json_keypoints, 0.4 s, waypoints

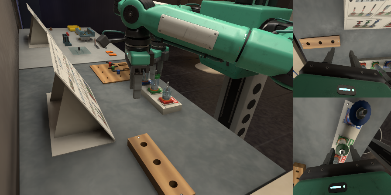R 426 -61 107, 0 0 -100, -87 -49 0, 50. L 646 178 185, 0 0 -100, -26 -96 0, 49. Base. Camera 888 659 453, -45 -76 -48, -88 47 7
{"right": {"points": [425.6, -61.0, 227.2, 456.3, -43.9, 107.3, 395.5, -78.4, 107.2]}, "left": {"points": [645.9, 178.5, 305.3, 637.0, 145.2, 185.3, 655.2, 211.7, 185.3]}, "base": [0.0, 0.0, 0.000]}

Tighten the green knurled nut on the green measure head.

{"right": {"points": [425.1, -61.5, 226.8, 435.0, -50.3, 106.8, 415.4, -72.8, 106.8]}, "left": {"points": [645.4, 179.3, 304.9, 637.1, 145.4, 185.0, 654.6, 212.1, 184.8]}, "base": [0.2, 0.1, 0.000]}
